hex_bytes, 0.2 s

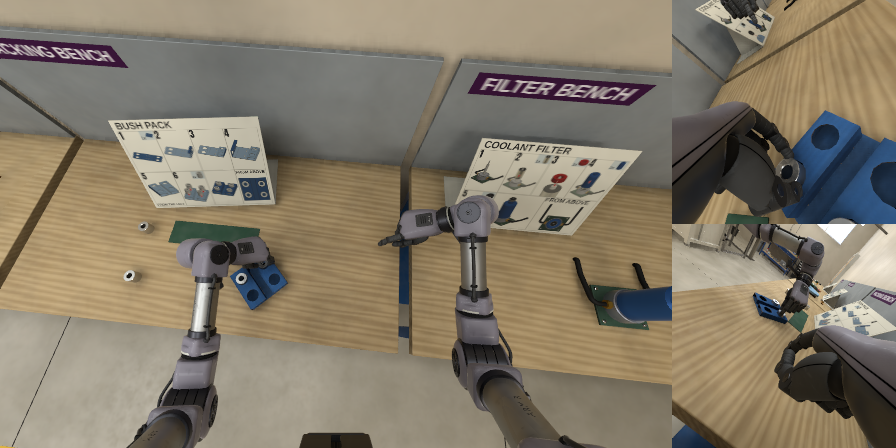R 189 709 223, -18 98 0, -98 -18 0, 0, tips 33 78 94, 26 110 121, 5 40 64, -11 37 58, -27 36 54. L -228 793 177, 0 100 -1, -94 0 -35, 15, tips 15 -24 124, 22 -64 125, 5 -45 63, -12 -43 55, -28 -40 51. Base. Head 0 69. Camera 831, 0 93 36, 100 0 0

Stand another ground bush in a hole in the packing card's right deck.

800800800800800800FFF80080080080080080080080080080080080080080080080180080E800800800FCA7DD8CD84081A749847800800800800800800800800800800800800800800
